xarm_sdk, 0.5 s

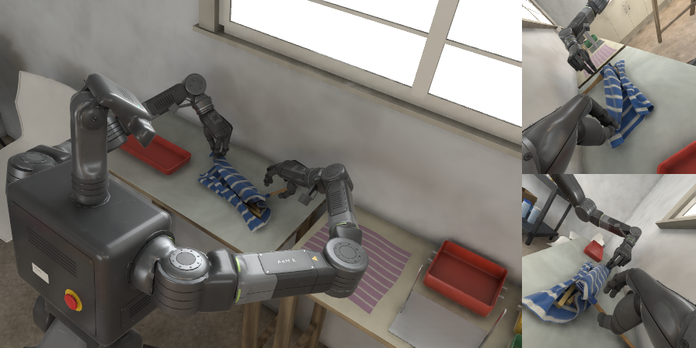R 581 -98 849, 5 44 -90, 7 89 44, 36, tips 15 21 124, 24 72 125, 6 72 125, -10 40 66, -21 39 59. L 612 150 837, 0 -6 -100, 9 99 -6, 0, tips 13 -45 124, 25 -51 126, 7 -54 127, -10 -43 56, -22 -42 51. Base. Camera -319 -608 1757, 65 41 -64, 58 -81 7
right.set_servo_cartesian([580.7, -98.4, 849.0, 153.8, 0.6, 175.2])
right.set_gripper_position(321)
right.move_thumb(15.1, 21.0, 124.2)
right.move_index(24.0, 72.1, 125.4)
right.move_middle(6.0, 72.5, 125.4)
right.move_ring(-9.9, 40.2, 65.7)
right.move_little(-21.2, 38.7, 59.4)
left.set_servo_cartesian([612.0, 149.7, 836.6, -176.4, 0.2, 174.8])
left.set_gripper_position(0)
left.move_thumb(13.2, -44.7, 124.0)
left.move_index(24.7, -50.8, 125.9)
left.move_middle(7.1, -54.4, 127.2)
left.move_ring(-9.7, -42.5, 56.0)
left.move_little(-21.8, -41.9, 50.9)
base.move(0.0, 0.0, 0.0)

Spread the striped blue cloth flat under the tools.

right.set_servo_cartesian([576.2, -98.2, 840.7, 148.0, -2.1, 168.1])
right.set_gripper_position(316)
right.move_thumb(14.7, 20.6, 124.8)
right.move_index(23.9, 71.5, 125.7)
right.move_middle(5.9, 72.3, 125.5)
right.move_ring(-10.0, 40.2, 65.8)
right.move_little(-20.7, 39.4, 58.8)
left.set_servo_cartesian([612.0, 149.7, 836.8, -176.4, 0.3, 174.8])
left.move_thumb(20.4, -83.2, 100.7)
left.move_index(16.8, -28.1, 114.3)
left.move_middle(3.5, -30.2, 112.2)
left.move_ring(-9.9, -42.3, 55.9)
left.move_little(-21.5, -41.9, 50.8)
base.move(0.0, -0.1, 0.0)
